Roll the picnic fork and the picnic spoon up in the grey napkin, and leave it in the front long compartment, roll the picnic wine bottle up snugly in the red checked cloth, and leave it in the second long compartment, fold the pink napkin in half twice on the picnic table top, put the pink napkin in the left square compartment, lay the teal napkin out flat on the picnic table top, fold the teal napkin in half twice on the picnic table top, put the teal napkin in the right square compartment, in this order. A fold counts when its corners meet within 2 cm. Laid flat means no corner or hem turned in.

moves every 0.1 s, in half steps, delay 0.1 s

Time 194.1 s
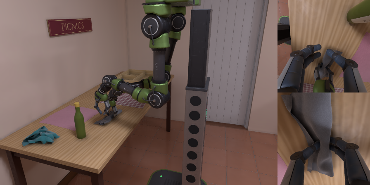C520 R443672613500600500590500456014t500486645i512517647m488517647e542598622 L437644570500600500403500524013t500516645i512485646m488486646e527601521

Rt500505500i500495500m500494500
Rt500506500i500495500m500494500
Rt500506500i500494500m500494500
Rt500502499i500493499m500492499
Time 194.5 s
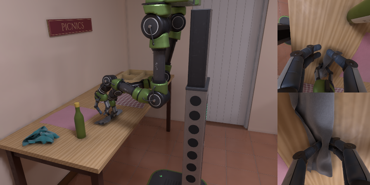C520 R443672613500600500590500456008t500489647i512514648m488514648e542598622 L437644570500600500403500524013t500516645i512485646m488486646e527601521

Ri500492499m500491499
Rt500507498i500494498m500494498
Rt500511496i500493497m500493496
Rt500514495i500491496m500491495
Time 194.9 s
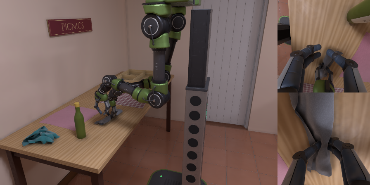C520 R443672613500600500590500456007t500488647i512512648m488512649e542598622 L437644570500600500403500524013t500516645i512485646m488486646e527601521

hold
hold
hold
hold
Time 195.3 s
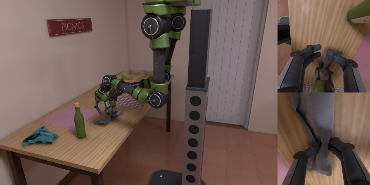C520 R443672613500600500590500456006t500489647i512513648m488513648e542598622 L437644570500600500403500524013t500516645i512485646m488486646e527601521

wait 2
Rt500517493i500487495m500487495
Rt500520491i500485494m500485494
Ri500485493
Rm500484493
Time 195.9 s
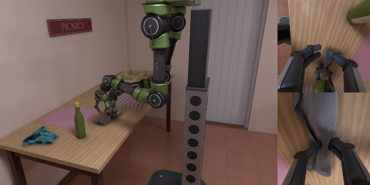C520 R443672613500600500590500456005t500491646i512513648m488513648e542598622 L437644570500600500403500524013t500516645i512485646m488486646e527601521

hold
hold
R502498500
R502494500
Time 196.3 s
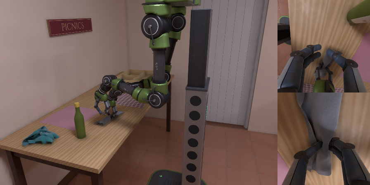C520 R443672613500600500590500456005t500491646i512513648m488513648e542598622 L437644570500600500403500524013t500516645i512485646m488486646e527601521

R502486502t500518491
R504482502502498500500t500516492i500486495m500485494
R502478502i500487495
R504476500m500485494
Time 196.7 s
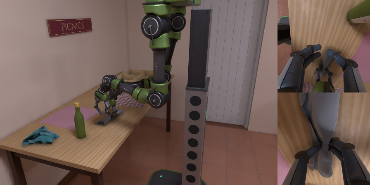C520 R443670614500600500590500457000t500494645i512511647m488512647e543598622 L437644570500600500403500524013t500516645i512485646m488486646e527601521

R504474498i500486494
R504474498
R504474498
R504474498
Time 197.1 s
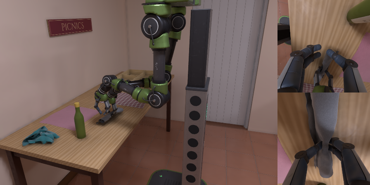C520 R444666614500600501590500457000t500495645i512511647m488512648e544599622 L437644570500600500403500524013t500516645i512485646m488486646e527601521

R504474498t500514493
R506474498
R508476498
R508476498
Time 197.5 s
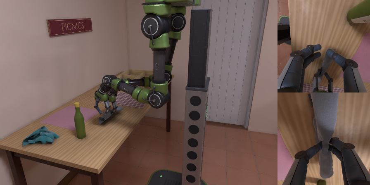C520 R444662613500600501590500457000t500495645i512511647m488512648e545599622 L437644570500600500403500524013t500516645i512485646m488486646e527601521

R508478498
R508478498
R508482498
R506486500
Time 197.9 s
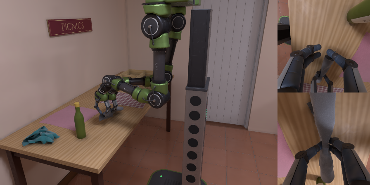C520 R445658613500600501590500457000t500495644i512511647m488512648e546599623 L437644570500600500403500524013t500516645i512485646m488486646e527601521

hold
hold
hold
R502498500
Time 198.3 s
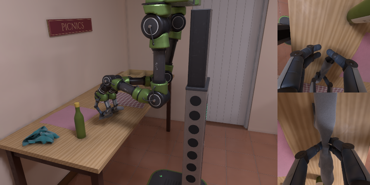C520 R446658613500600501590500457000t500496644i512511647m488512648e546599623 L437644570500600500403500524013t500516645i512485646m488486646e527601521

hold
hold
hold
hold
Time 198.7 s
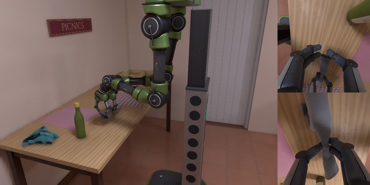C520 R446658613500600501590500457000t500497644i512509646m488510647e546599623 L437644570500600500403500524013t500516645i512485646m488486646e527601521

hold
hold
hold
hold
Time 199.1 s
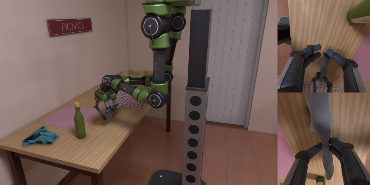C520 R446658613500600501590500457000t500497644i512509646m488510647e546599623 L437644570500600500403500524013t500516645i512485646m488486646e527601521

hold
hold
hold
hold
